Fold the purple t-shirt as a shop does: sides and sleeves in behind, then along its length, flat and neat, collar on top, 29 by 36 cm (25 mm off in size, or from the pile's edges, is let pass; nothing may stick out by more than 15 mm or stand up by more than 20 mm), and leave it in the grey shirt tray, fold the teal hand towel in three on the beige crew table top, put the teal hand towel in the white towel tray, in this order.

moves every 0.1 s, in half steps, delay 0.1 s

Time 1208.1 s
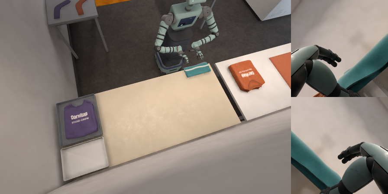C570 R636855489528553420517415450070t513498604i518581605m504581605e548833524 L680854503522553418486585551070t512502604i518419605m503420605e732835584

L500496503
R500498503 Li500501500
R500502503493500498500e506500498 L500502500493500498500
R500508500485500495500i500499500m500499500e511506501 L500508500485500495500
R500510497482500494500e512512505 L499510498482500494500
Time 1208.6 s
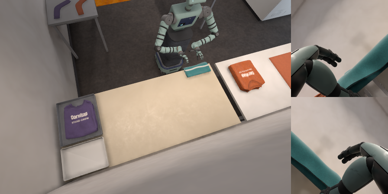C570 R636856489529546416515411456070t513498604i518580606m504580605e549833524 L680856503524546415488589545069t512502604i518420605m503420605e731835584

R502508496482502494500t500501501e514514507 L500508497480498496500t501499501i500501500
R502508496482502494500e516514507 L502506496479498494500
R502508496482500494500t500501500i500499500e516512507 L500506494481498493500t500499500m500501500
R502508496481500493500e518512508 L500508494482498494500
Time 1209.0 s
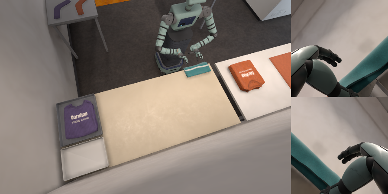C570 R637858487530532410510405469068t513499605i518579606m504580605e552836526 L681857501527532409492595531068t513501605i518421605m503420605e728838584

R502506493481502493500t500501500m500499500 L502506493482500494500t500499500
R502506493482502494500t500503500i500498500m500498500 L503504492482500494500t500497500i500503500m500502500
R502504493482502494500t500501500i500501500m499500500 L503504492480498496500t500499500i499500500m501500500
R502502490482502494500i500500499m500499500 L503504492480498496500i499500500m501500500
